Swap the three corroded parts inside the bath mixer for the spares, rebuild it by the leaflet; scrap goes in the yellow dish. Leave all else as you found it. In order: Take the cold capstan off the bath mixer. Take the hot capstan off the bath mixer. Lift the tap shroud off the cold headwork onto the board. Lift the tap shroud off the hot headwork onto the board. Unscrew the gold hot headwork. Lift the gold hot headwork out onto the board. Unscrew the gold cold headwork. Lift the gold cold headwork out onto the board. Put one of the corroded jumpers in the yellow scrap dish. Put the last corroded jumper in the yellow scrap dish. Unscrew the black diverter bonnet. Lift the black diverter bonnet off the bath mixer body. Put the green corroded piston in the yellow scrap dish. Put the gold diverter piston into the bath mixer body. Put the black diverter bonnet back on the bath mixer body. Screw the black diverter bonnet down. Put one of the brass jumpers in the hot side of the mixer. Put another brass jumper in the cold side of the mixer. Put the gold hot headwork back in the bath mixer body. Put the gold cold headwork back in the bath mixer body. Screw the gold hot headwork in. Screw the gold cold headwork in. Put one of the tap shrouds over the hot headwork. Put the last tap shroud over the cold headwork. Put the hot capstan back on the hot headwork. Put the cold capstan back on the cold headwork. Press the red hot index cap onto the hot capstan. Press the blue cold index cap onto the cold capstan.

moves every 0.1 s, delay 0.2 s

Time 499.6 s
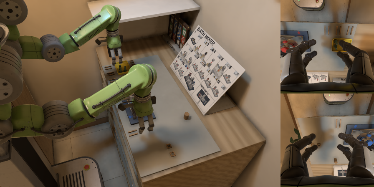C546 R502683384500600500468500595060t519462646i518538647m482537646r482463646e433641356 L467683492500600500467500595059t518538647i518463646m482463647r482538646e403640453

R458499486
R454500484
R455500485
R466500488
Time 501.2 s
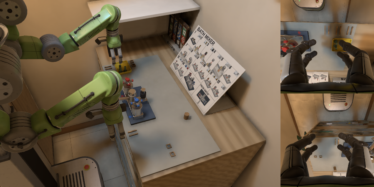C546 R476682375500600500468500595060t519462646i518538647m482537646r482463646e409642345 L467683491500600500468500595059t518538647i518463646m482463647r482538646e403640453

hold
hold
R499500499
hold
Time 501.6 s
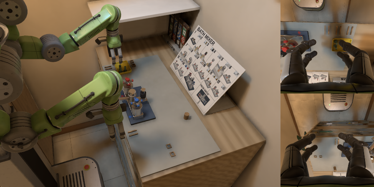C546 R476682375500600500468500595060t519462646i518538647m482537646r482463646e409642345 L467683491500600500468500595059t518538647i518463646m482463647r482538646e403640453

hold
hold
hold
hold
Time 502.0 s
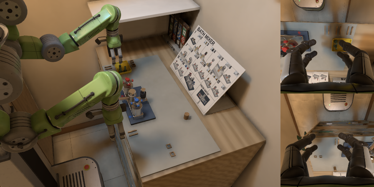C546 R476682375500600500468500595060t519462646i518538647m482537646r482463646e409642345 L467683491500600500468500595059t518538647i518463646m482463647r482538646e403640453

done
